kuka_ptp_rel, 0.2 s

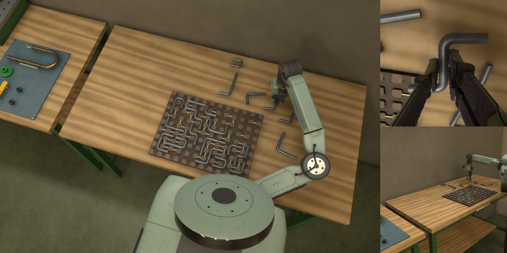R joints 59 107 -77 90 -73 102 24, 741 -108 72, 1 -1 -100, 19 -98 1, 13. Torso joints 579. Base. Camera 8 12 1332, 36 15 -92, 31 -95 -3

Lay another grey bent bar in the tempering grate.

PTP_REL {A1 2.24, A2 0.85, A3 1.67, A4 8.31, A5 2.46, A6 -0.99, A7 8.81}
GRIP(0.4)
